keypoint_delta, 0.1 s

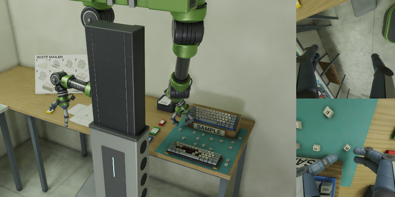R 208 1094 1720, -1 100 -1, -97 0 24, 34, tips 0 -26 130, 12 25 131, -12 25 131. L -516 957 1604, -33 93 14, 67 33 -67, 126, tips 0 75 145, 12 -74 147, -12 -74 147. Base. Camera 1933, 0 47 89, 100 0 0

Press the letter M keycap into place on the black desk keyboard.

R499501500505499498496499500t500500500i500500500m500500500 L500500500 B500500500
